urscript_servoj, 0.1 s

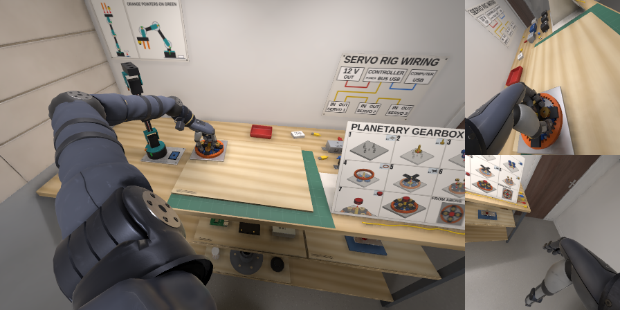R joints 38 123 -29 123 107 -52 18, 388 -434 268, 0 0 -100, 100 0 0, 96, tips 15 -12 123, 21 106 124, 4 106 125, -13 107 122, -28 104 102. L joints 27 98 -53 73 143 -49 -71, 410 637 56, 1 0 -100, -91 42 -1, 17, tips 15 -25 124, 15 -69 125, 6 -43 74, -10 -40 66, -22 -39 60. Torso joints 585. Base. Head 52 40. Camera 102 67 547, 47 60 -64, 79 -62 0
servoj([0.6667, 2.1384, -0.5073, 2.1546, 1.8734, -0.8989, 0.3208]) # right
rq_move(0) # right
set_thumb([0.015, -0.012, 0.123]) # right
set_index([0.021, 0.106, 0.124]) # right
set_middle([0.004, 0.106, 0.125]) # right
set_ring([-0.013, 0.107, 0.122]) # right
set_little([-0.028, 0.104, 0.102]) # right
servoj([0.4748, 1.7131, -0.9176, 1.2731, 2.4999, -0.8625, -1.2348]) # left
rq_move(211) # left
set_thumb([0.015, -0.025, 0.124]) # left
set_index([0.015, -0.069, 0.125]) # left
set_middle([0.006, -0.043, 0.074]) # left
set_ring([-0.010, -0.040, 0.066]) # left
set_little([-0.022, -0.039, 0.060]) # left
set_torso([0.585])
set_base([0.000, 0.000, 0.0000])
set_head([0.9053, 0.6963])

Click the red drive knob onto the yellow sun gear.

servoj([0.6649, 2.1383, -0.5042, 2.1551, 1.8726, -0.8996, 0.3231]) # right
servoj([0.4749, 1.7040, -0.9149, 1.2620, 2.4944, -0.8687, -1.2365]) # left
rq_move(223) # left
set_thumb([0.015, -0.030, 0.124]) # left
set_index([0.015, -0.064, 0.125]) # left
set_middle([0.006, -0.043, 0.073]) # left
set_little([-0.021, -0.039, 0.060]) # left
set_base([0.000, 0.000, 0.0003])
